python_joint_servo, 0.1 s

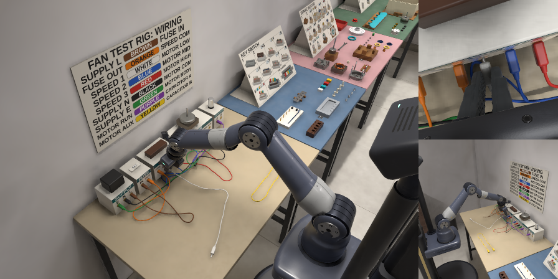R joints -7 55 60 -4 43 10, 711 73 856, 37 0 -93, 0 -100 0, 11. Torso joints 448. Base. Camera -7 726 1906, 45 -58 -68, -79 -61 0
arm.servo_j([-0.129, 0.964, 1.051, -0.073, 0.750, 0.176])
arm.gripper.move(0.011)
torso.move(0.448)
base.move(0.000, 0.000, 0.000)

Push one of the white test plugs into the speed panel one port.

arm.servo_j([-0.127, 0.983, 1.015, -0.071, 0.759, 0.172])
arm.gripper.move(0.000)
